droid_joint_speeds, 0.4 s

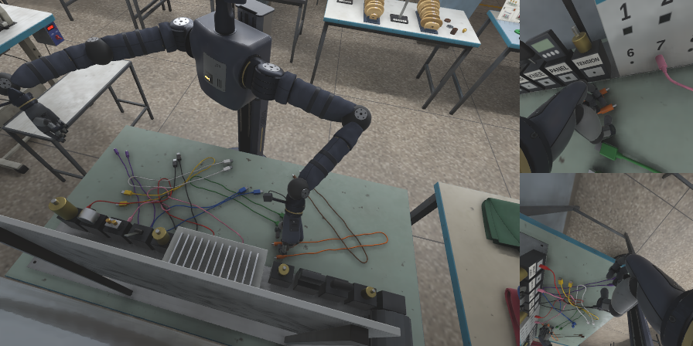R joints 87 29 -83 28 -64 98 -103, 656 -243 154, -24 91 -34, 9 -33 -94, 10, tips 18 29 107, 18 65 108, 6 43 74, -10 41 66, -22 40 59. L joints 104 110 -126 112 -137 41 -101, 385 568 3, 19 -18 -97, -66 -75 0, 10, tips 17 -29 107, 18 -65 108, 6 -43 75, -10 -40 66, -22 -39 60. Torso joints 652. Base. Camera 683 678 862, -46 -34 -82, -65 76 5

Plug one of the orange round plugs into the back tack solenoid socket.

[0.00, 0.01, 0.00, 0.01, 0.00, 0.00, 0.00, 0.89, 0.000, 0.000, 0.000, 0.000, 0.000, 0.000, 0.000, 0.000, 0.000, 0.000, 0.000, 0.000, 0.000, 0.000, 0.000, -0.01, 0.02, 0.00, 0.03, -0.02, 0.01, 0.01, 0.90, 0.000, 0.000, 0.000, 0.000, 0.000, 0.000, 0.000, 0.000, 0.000, 0.000, 0.000, 0.000, 0.000, 0.000, 0.000, 0.000, 0.000, 0.000, 0.000]
